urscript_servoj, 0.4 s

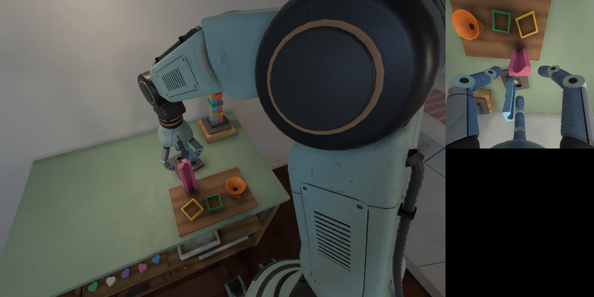R joints -21 13 101 -3 58 -40, 426 165 203, 0 0 -100, 45 89 0, 70, tips 0 -43 147, 38 22 147, -37 22 146. Torso joints 280. Base. Camera 44 180 667, 60 -25 -76, -38 -92 0
servoj([-0.3735, 0.2300, 1.7699, -0.0584, 1.0191, -0.6989])
rq_move(129)
set_thumb([0.000, -0.043, 0.147])
set_index([0.038, 0.022, 0.147])
set_middle([-0.037, 0.022, 0.146])
set_torso([0.280])
set_base([0.000, 0.000, 0.0000])

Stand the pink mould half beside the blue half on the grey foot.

servoj([-0.3673, 0.3012, 1.8423, -0.0639, 0.8748, -0.6948])
set_middle([-0.038, 0.022, 0.146])
set_base([0.000, 0.000, 0.0002])
